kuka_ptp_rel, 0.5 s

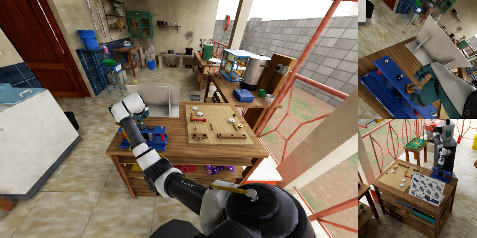R joints 49 -5 79 -23 -92 22, 638 -250 971, -2 -4 -100, 88 -47 1, 39, tips 15 20 124, 24 73 126, 6 74 126, -10 40 64, -21 39 59. Torso joints 320. Base. Head -40 36. Camera 87 -59 1432, 59 -52 -62, -64 -76 4

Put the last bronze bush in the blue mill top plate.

PTP_REL {A1 0.76, A2 2.92, A3 3.69, A4 1.03, A5 -4.76, A6 0.34}
GRIP(42.1)
SET_thumb({thumb_x -0.1, thumb_y -3.1, thumb_z 0.0})
SET_index({index_x 0.1, index_y 2.3, index_z 0.1})
SET_middle({middle_x 0.0, middle_y 3.1, middle_z 0.0})
SET_ring({ring_x 0.0, ring_y 0.0, ring_z 2.6})
